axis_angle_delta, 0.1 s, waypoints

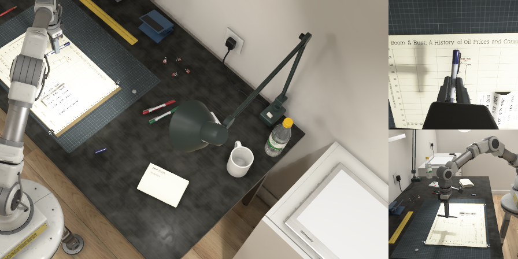R 516 389 69, 0 0 -100, -11 -99 0, 9. Camera -82 -651 1674, 40 25 -88, 69 -71 11

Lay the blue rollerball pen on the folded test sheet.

position: -0.3 -4.4 2.1; rotation: 0.71 0.60 0.37 0.2; gripper: 0.0
